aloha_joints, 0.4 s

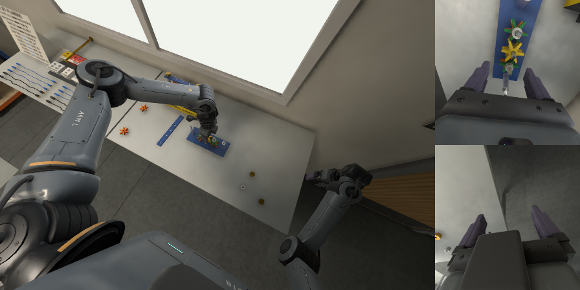R joints 19 5 15 80 -2 -100 -15, 526 -383 102, 0 0 -100, 0 -100 0, 94. L joints 85 37 -112 93 -65 -6 57, 484 221 144, 1 0 -100, 100 1 1, 70. Torso joints 543. Base. Head 28 69. Camera 210 26 850, 32 17 -93, 46 -89 0
[1.485, 0.643, -1.949, 1.627, -1.142, -0.100, 0.989, 0.74, 0.333, 0.090, 0.269, 1.405, -0.027, -1.749, -0.257, 1.00, 0.543, 0.000, 0.000, 0.000, 0.482, 1.200]

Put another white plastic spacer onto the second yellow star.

[1.477, 0.505, -1.917, 1.737, -1.196, -0.144, 1.231, 0.42, 0.333, 0.090, 0.269, 1.410, -0.027, -1.754, -0.257, 1.00, 0.541, 0.000, 0.000, 0.000, 0.481, 1.200]
